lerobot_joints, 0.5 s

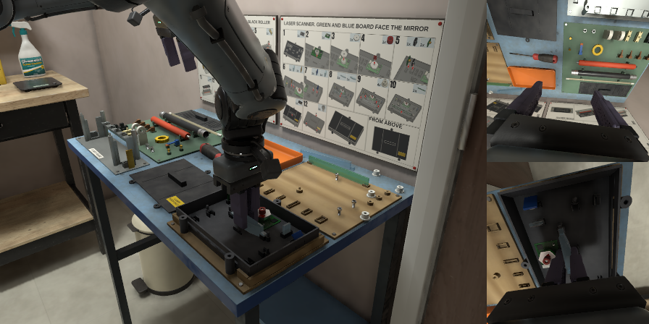R joints -20 35 -31 97 -31 -57 -19, 192 -243 25, 0 0 -100, -100 0 0, 14. L joints -22 -1 -4 125 -34 -93 31, 323 170 235, 19 -2 -98, 12 99 0, 94. Torso joints 727. Base. Camera -147 -679 385, 56 72 -41, 78 -62 -3
{"right_j1.pos": -19.8, "right_j2.pos": 35.2, "right_j3.pos": -31.3, "right_j4.pos": 97.4, "right_j5.pos": -31.4, "right_j6.pos": -56.7, "right_j7.pos": -19.5, "right_grip.pos": 15, "left_j1.pos": -21.9, "left_j2.pos": -0.7, "left_j3.pos": -4.4, "left_j4.pos": 125.3, "left_j5.pos": -34.4, "left_j6.pos": -93.1, "left_j7.pos": 30.8, "left_grip.pos": 100, "t1.pos": 726.9, "forward.pos": 0.0, "left.pos": 0.0, "turn_left.pos": 0.0}

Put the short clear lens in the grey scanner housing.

{"right_j1.pos": -19.6, "right_j2.pos": 35.1, "right_j3.pos": -31.4, "right_j4.pos": 97.1, "right_j5.pos": -31.3, "right_j6.pos": -56.6, "right_j7.pos": -19.6, "right_grip.pos": 31, "left_j1.pos": -21.8, "left_j2.pos": -0.8, "left_j3.pos": -4.3, "left_j4.pos": 125.3, "left_j5.pos": -34.4, "left_j6.pos": -93.1, "left_j7.pos": 30.7, "left_grip.pos": 100, "t1.pos": 726.8, "forward.pos": 0.0, "left.pos": 0.0, "turn_left.pos": 0.0}
